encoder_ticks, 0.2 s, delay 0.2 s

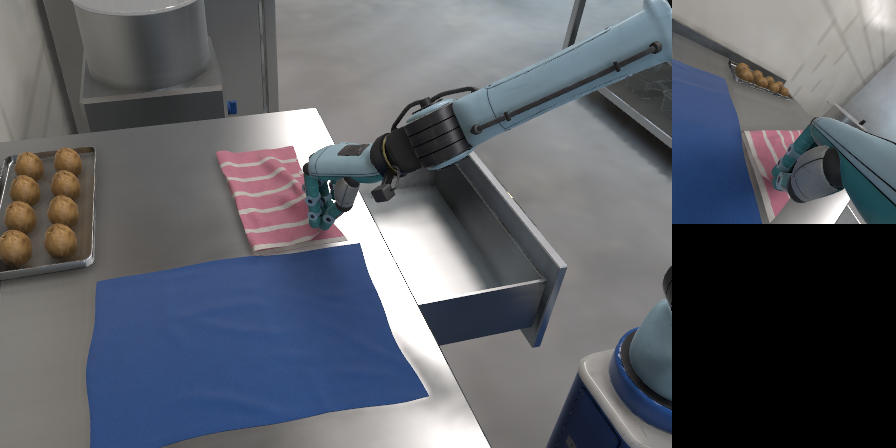R joints -68 -13 32 105 -65 19 79, 527 546 887, 15 15 -98, 69 69 22, 0, tips 18 49 148, 25 60 149, 4 59 150, -15 57 145, -32 60 130. Camera -235 748 1509, 75 -22 -63, -27 -96 3
1277,1903,2411,3245,1314,2266,2941,0,18,49,148,25,60,149,4,59,150,-15,57,145,-32,60,130

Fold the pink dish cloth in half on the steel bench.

1274,1856,2489,3226,1214,2260,3041,0,24,93,124,22,34,136,6,45,142,-15,58,145,-32,60,130
